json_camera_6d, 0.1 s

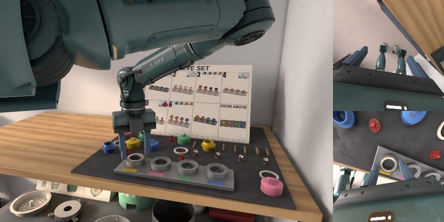R -87 118 609, 0 97 26, 95 -9 31, 55. L -594 -43 501, 1 97 26, 96 -8 27, 110. Base. Camera 1141, -1 -97 -26
{"right": {"position": [-0.087, 0.118, 0.609], "rotation": [-0.323, -0.243, 0.915, 0.946, -0.085, 0.311], "gripper": 0.055}, "left": {"position": [-0.594, -0.043, 0.501], "rotation": [-0.282, -0.248, 0.927, 0.959, -0.082, 0.270], "gripper": 0.110}, "base": [0.000, 0.000, 0.000]}

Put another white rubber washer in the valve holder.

{"right": {"position": [-0.092, 0.103, 0.615], "rotation": [-0.323, -0.244, 0.914, 0.946, -0.086, 0.311], "gripper": 0.055}, "left": {"position": [-0.594, -0.043, 0.501], "rotation": [-0.282, -0.248, 0.927, 0.959, -0.082, 0.270], "gripper": 0.110}, "base": [0.000, 0.000, 0.000]}
